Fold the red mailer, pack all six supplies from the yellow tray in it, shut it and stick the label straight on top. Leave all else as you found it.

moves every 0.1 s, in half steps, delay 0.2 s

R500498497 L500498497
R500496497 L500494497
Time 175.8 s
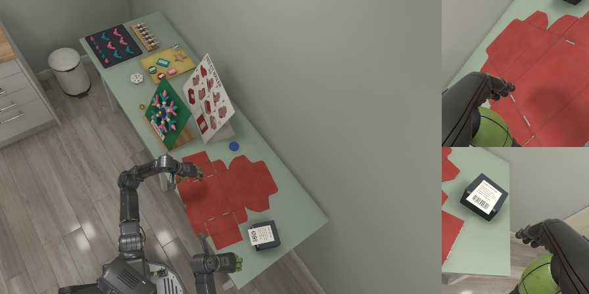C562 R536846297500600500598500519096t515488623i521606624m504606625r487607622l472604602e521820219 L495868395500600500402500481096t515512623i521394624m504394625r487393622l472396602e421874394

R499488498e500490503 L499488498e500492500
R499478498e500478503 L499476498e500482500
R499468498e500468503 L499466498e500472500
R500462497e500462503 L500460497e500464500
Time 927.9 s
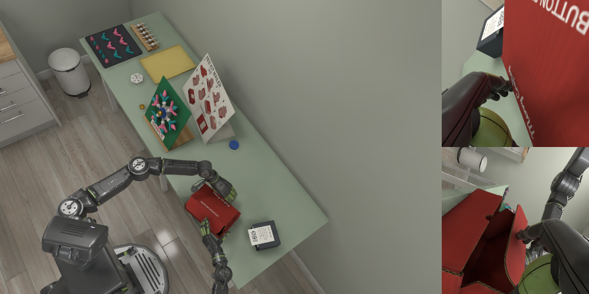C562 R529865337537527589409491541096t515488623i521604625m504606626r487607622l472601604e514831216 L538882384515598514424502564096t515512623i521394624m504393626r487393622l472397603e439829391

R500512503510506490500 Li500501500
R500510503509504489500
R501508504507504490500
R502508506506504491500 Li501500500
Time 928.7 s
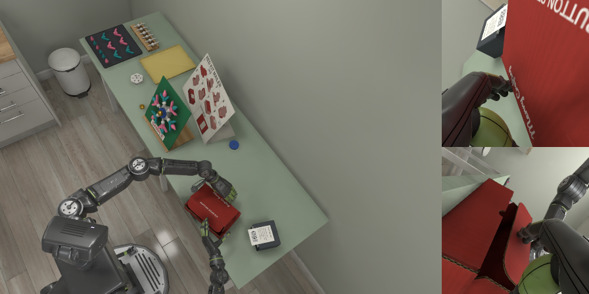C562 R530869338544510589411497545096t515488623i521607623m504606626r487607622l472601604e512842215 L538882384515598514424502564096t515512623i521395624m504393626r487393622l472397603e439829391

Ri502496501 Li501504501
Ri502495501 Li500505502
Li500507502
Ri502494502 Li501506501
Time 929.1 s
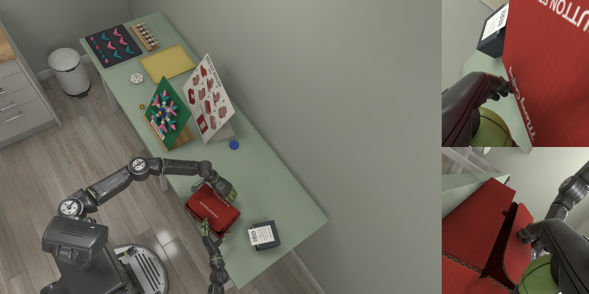C562 R530870339545509589411497545096t515488623i521607624m504606626r487607622l472601604e511844215 L538882384515598514423502564096t515512623i521398625m504393626r487393622l472397603e439829391

Ri502491503
R501500502i502489504 Li501502501
Li501501501
Ri501490503
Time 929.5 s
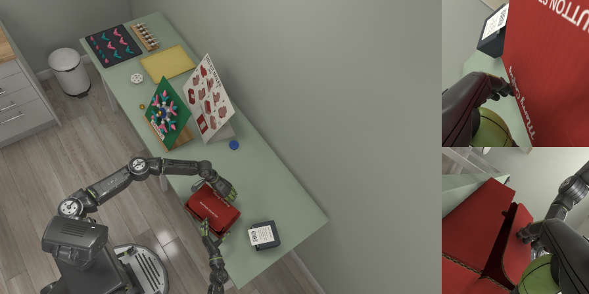C562 R530870339545509589411497545096t515488623i521605624m504606626r487607622l472601604e511844215 L538882384515598514423502564096t515512623i521403626m504393626r487393622l472397603e439829391

hold
Ri500493501
Ri500495501 Li501501500
Ri500497500
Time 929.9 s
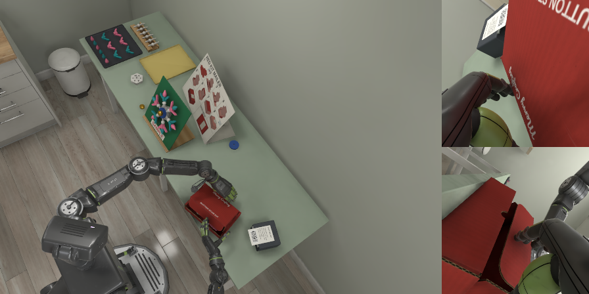C562 R530870339545509589411497545096t515488623i522600626m504606626r487607622l472602604e511844215 L538882384515598514423502564096t515512623i520402626m504393626r487393622l472397603e439829391

Li502500500
hold
Ri501496501
Li502500500
Ri500495502
Ri500493502 Li502499500
Li502500500
Ri500495501 Li502500500
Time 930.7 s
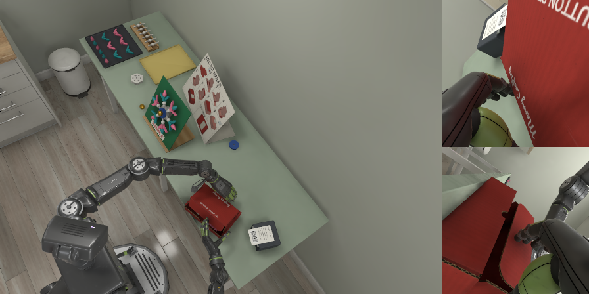C562 R530870339545509589411497545096t515488623i521600626m504606626r487607622l472602604e511844215 L538882384515598514423502564096t515512623i521402626m504393626r487393622l472397603e439829391

hold
Li501500500
Ri501497500
hold
Li501501500
Ri501495502
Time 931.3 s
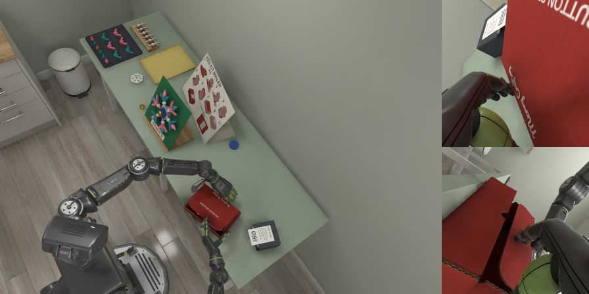C562 R530870339545509589411497545096t515488623i521599626m504606626r487607622l472602604e511844215 L538882384515598514423502564096t515512623i521402626m504393626r487393622l472397603e439829391

Ri501494502 Li502500500
Ri501495501
Li502500500
Ri501497500
hold
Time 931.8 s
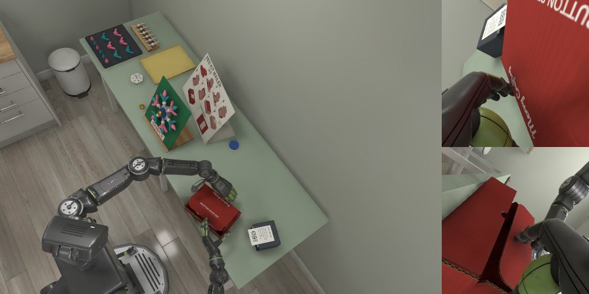C562 R530870339545509589411497545096t515488623i521599626m504606626r487607622l472602604e511844215 L538882384515598514423502564096t515512623i521403626m504393626r487393622l472397603e439829391

Ri501496501 Li501501501
Ri500494502 Li501502501
Ri500493502
Ri500495501
hold
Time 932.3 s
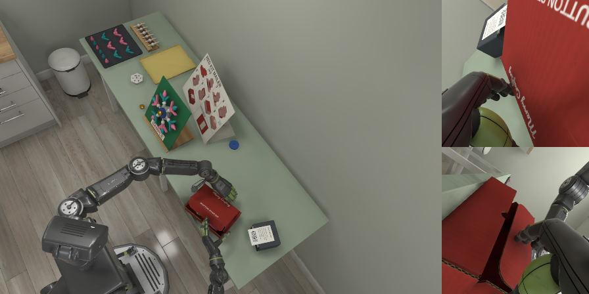C562 R530870339545509589411497545096t515488623i521599626m504606626r487607622l472602603e511844215 L538882384515598514423502564096t515512623i521403626m504393626r487393622l472397603e439829391

Li502501500
Ri501496501
Li502500500
Li501501501
Rl500502499
Li501501500
R501502502 Li502501500
R500504503 Li502498499
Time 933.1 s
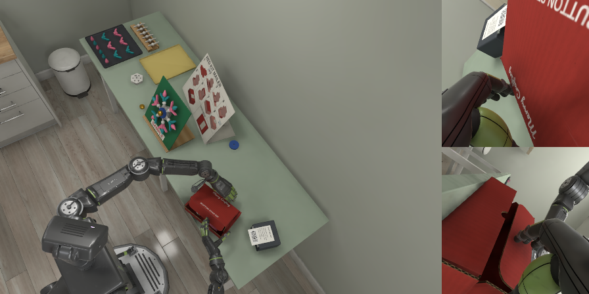C562 R530870339545509589411497545096t515488623i521598626m504606626r487607622l472603603e511844215 L538882384515598514423502564096t515512623i521401626m504393626r487393622l472397603e439829391

R500506503498502501500i501496501 Li502495498
R501508502 Li502493498
R500510500496502501500 Li502491497
R500512500496500501500 Li502490497
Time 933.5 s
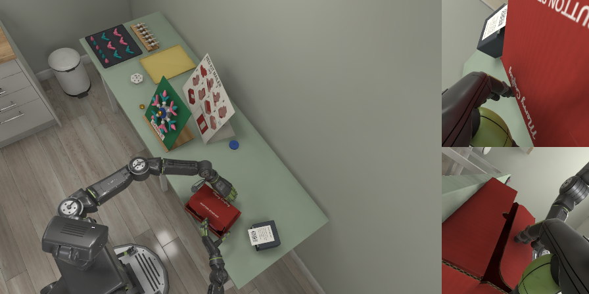C562 R530871339545509589411497545096t515488623i520598626m504606626r487607622l472604602e511844216 L538882384515598514423502564096t515512623i521404627m504393626r487393622l472397603e439829391

R500510503i501497501 Li502490497
R501510504497502502500i501498500 Li502491497
R500508503497502502500 Li502494497
R500506503496502501500i502500500
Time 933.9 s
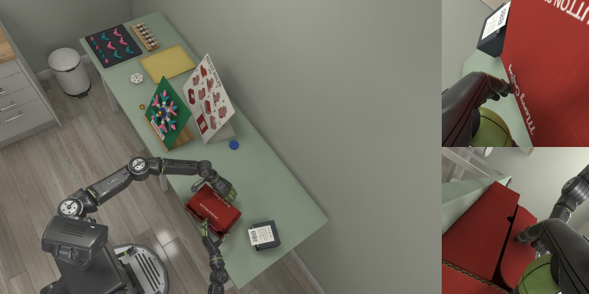C562 R530873339545511589411497545096t515488623i520597626m504606626r487607622l472604602e512845216 L537882384515598515423502564096t515512623i521396625m504393626r487393622l472397603e439829391

R500508503496500501500i502498501
R500508503497500502500
R500506503497502502500i501498500
R498504501497502502500i501499500
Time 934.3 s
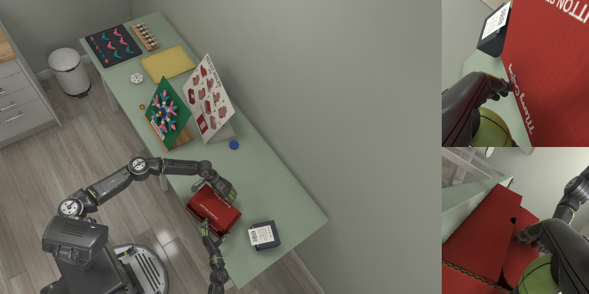C562 R531875339545514588411496545096t515488623i521598626m504606626r487607622l472604602e512844217 L538882384515598514423502564096t515512623i521394624m504393626r487393622l472397603e439829391

R498504501
R498504501497500500500i500499501
Li502497499
Ri500499500
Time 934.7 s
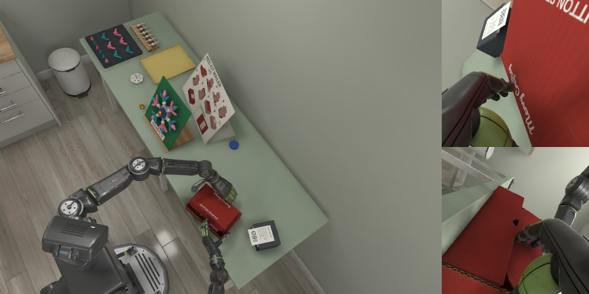C562 R531877339545516588411495546096t515488623i522598626m504607625r487607622l472604602e512845217 L538882384515598514423502564096t515512623i521394624m504393626r487393622l472397603e439829391

hold
Ri500502499
Ri500505498
Ri500507498 L497496495504502502500i502499500
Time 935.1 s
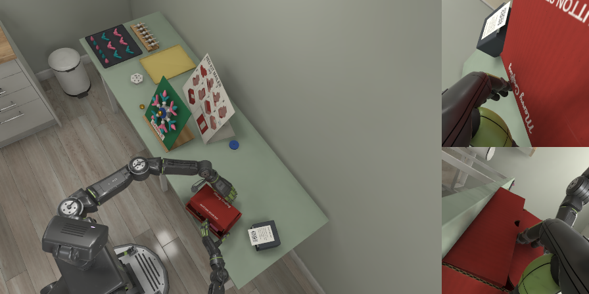C562 R530877339544517588411496545096t515488623i521596627m504606626r487607622l472604602e512844217 L538882384515598515423502564096t515512623i521392623m504393626r487393622l472397603e439829391

Ri500509497 L497492495508502504500i502500500
Ri501509497 L500488493513502508500
Ri501509497 L501486492517502510500i502500500
Ri501509497 L500486490521500512500
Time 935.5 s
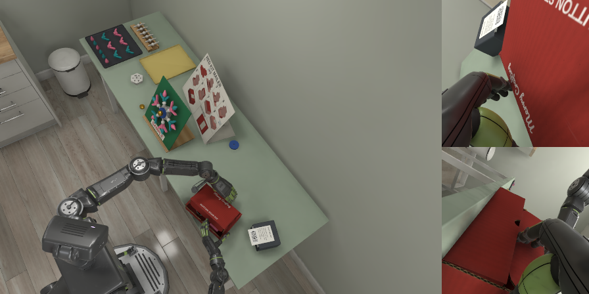C562 R531877339544517588411496545096t515488623i521600626m504607625r487607622l472604602e512844217 L537882384512598518423497564096t515512623i521393624m504393626r487393622l472397603e439828391

Ri500505498 L499486488518494512500
Ri499500500 L498488487515486511500
R498498501m501498500 L495490486513478511500
Ri500498501m501497500 L492492486511474509500
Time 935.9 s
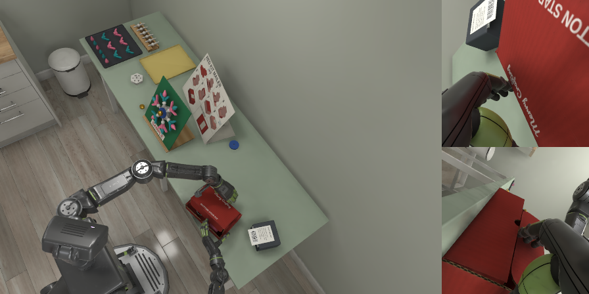C562 R531877339544517588411496545096t515488623i521608623m503608625r487607622l472604602e512844217 L538879383503595531422483560096t515512623i521394624m504393626r487393622l472397603e444823386

L493492483510472507500
R498498501 L493492483510472507500i501499499
Rm501496501 L496492483511474509500
L498492484510476507500i501500500
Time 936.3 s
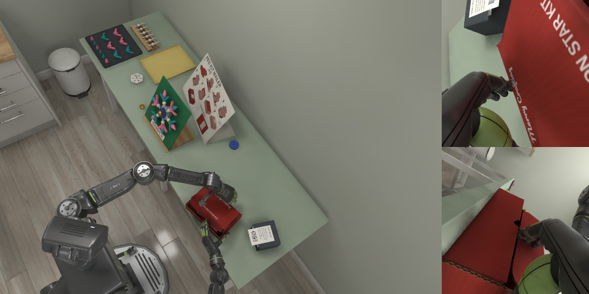C562 R530877339544517588411496545096t515488623i521606624m504608624r487607622l472604602e512844217 L536878380490592538414473542096t515512623i522394624m504393626r487393622l472397603e446819382

L498494484509476506500i501501500e521504463
Rm501496501 L498494487509478506500i501504501e518512463
Re504496502 L496494488508480504500i501505502e517514466
L496496488505482504500i501507503e514512468
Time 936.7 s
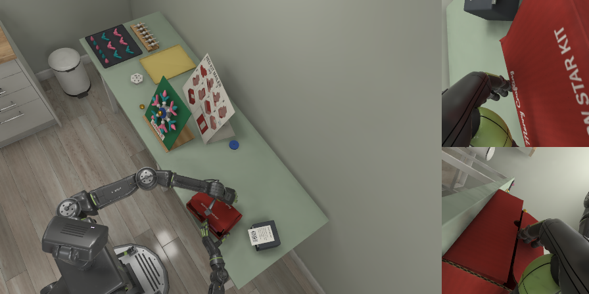C562 R530877339544517588411496545096t515488623i521606624m504607625r487607622l472604602e512844217 L536877377477588542409466523096t515512623i521396624m504393626r487393622l472397603e450817375

R498496501 L496498491504484502500i500507502e511510475
Rm501497502 L495500493500486500500i501506501
R497496500 L493500497495488496500
R496498501 L493502497491492494500t502500501
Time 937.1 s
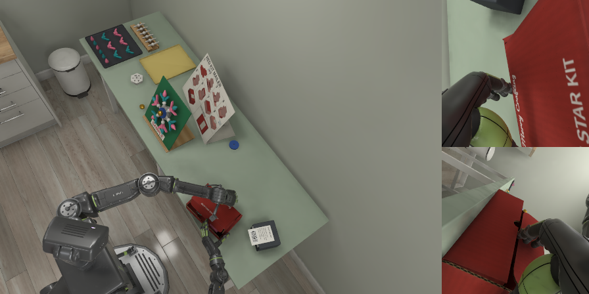C562 R530877339544517588411496545096t515488623i521606624m505606625r487607622l472604602e513844217 L536876375470586541408463510096t514513623i521401626m504393626r487393622l472397603e453820369

R494496499 L494504499488492494500t504499501i500504502
R494496499m499497500 L494506499485492493500t506499501
R494496499 L492506499484490492500t507499501i500502500
L490508500484492492500t509498502i500501500
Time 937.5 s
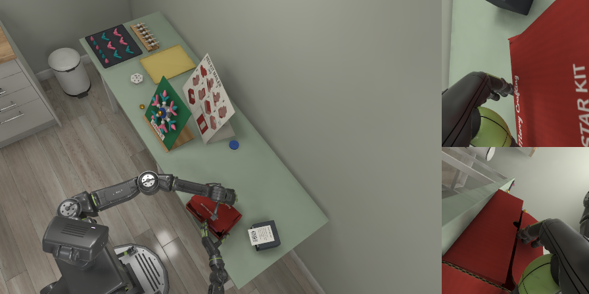C562 R530877338544517588411496545096t515488623i521606624m506606626r487607622l472604602e512843217 L536876375470589534406467506096t510513622i521402627m504393626r487393622l472397603e452820371

R497496500m498498500 L493508500486494490500t509496502i501498499
R497496500 L493508500487494492500t510494503i501494498
R497496500 L493508500490496493500t510493504i501492498
Rm498499500 Lt510492503i501491497
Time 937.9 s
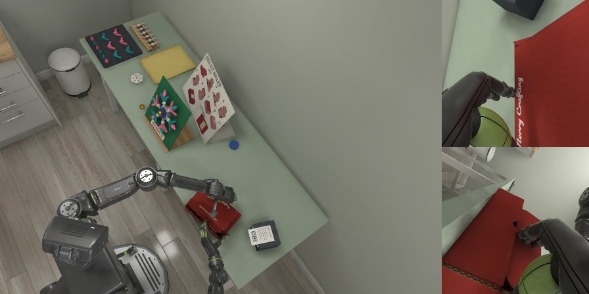C562 R529877338544517588411496545096t515488623i521606624m505606626r487607622l472604602e512843216 L535877375473594523404472504096t512517621i521405627m504393626r487393622l472397603e450821376

R500496500 L497506500497498495500t510492503i501491497
R501496502 Lt511492503
Lt511492504i500495499
Lt511491503
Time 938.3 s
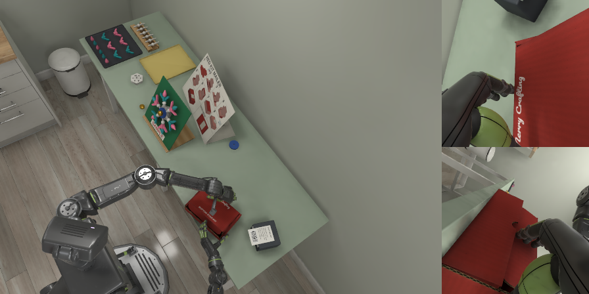C562 R529877337544517588411496545096t515488623i521606624m504607625r487607622l472604602e512843215 L535877375474595520404473504096t513515622i521398625m504393626r487393622l472397603e449821378

Rm499497501 L497508500499498496500
R500496503 L496508498500498493500t511489503i499500500m500501499r500501500l500499500
R498496501 L496508498499498491500m500501500r501500500
R498496501 L498508497497498490500t511489503r501500500
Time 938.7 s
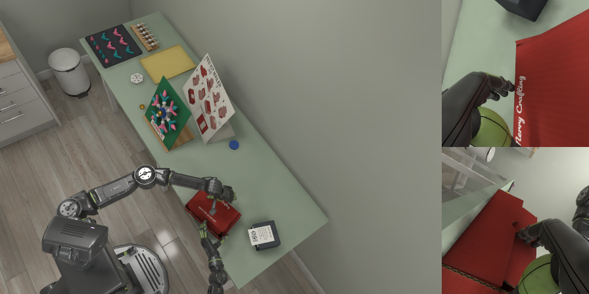C562 R529877337544517588411496545096t515488623i521606624m504607625r487607622l472604602e512843215 L534877375475595520404473504096t515514622i521394624m504394626r487393622l472397603e448821379

R497496500 L496508498499496488500t509492502r500499500
R496496498 L495510496500496490500t508490503i500502501m500502500r499502500l500501501
R492498496 L496512498500498490500t506492502i501500500m501500500r499500500l499500500
R490498493 L496510498499498491500t505493502m500499500l499500500
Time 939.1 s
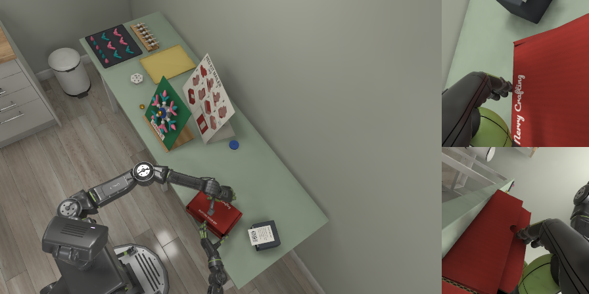C562 R529877337544517588411496545096t515488623i521606624m503605625r487607622l472604602e512843215 L534878375480596520402479503096t518511623i521395624m504394625r488393621l472396602e446822382

R487494489m501501500 L498506497499498491500t503494501m500499500r500499500l500499500
R487492485m501502500 L498506497499498491500t502494502
R485488479 L496508498500500493500t502494502
R484484474 L496508498500500493500t501494502i501500500m500501500r500502500l500501500
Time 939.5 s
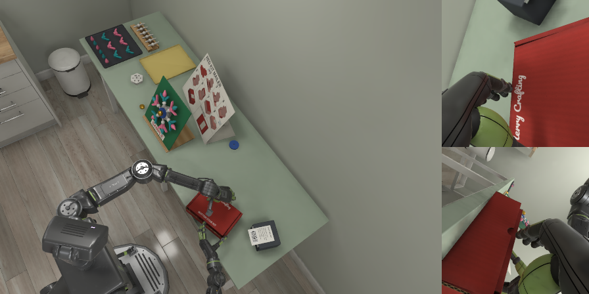C562 R527876335545517588411496546096t515488623i521606624m503605626r487607622l472604602e511843213 L534879375484597519401483502096t519510624i521396625m504394625r487394622l472397603e444822385

R485484476 L496508498500500493500t500495502i501499500m500501500r500501500l501500500
R487488482 L497506500500500493500t500495501m500500499
R491492491 Lt499496501m500499500r500499500l500501501
Li502499500m500499500l499500500
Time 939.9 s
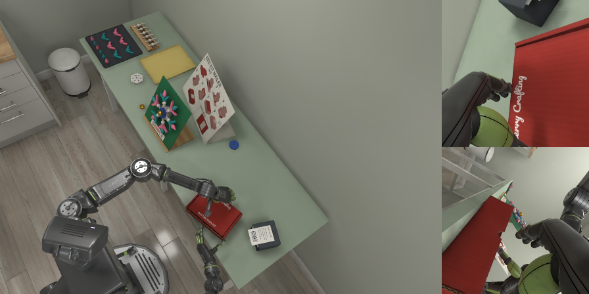C562 R524873329545517588411496546096t515488623i521606624m504606626r487607622l472604602e509840208 L534879374488597519401488502096t518510624i520396625m504395625r487395622l472396602e443823387

Lt499497501
R498498501
Lt499496501
Lt500496501l500498499
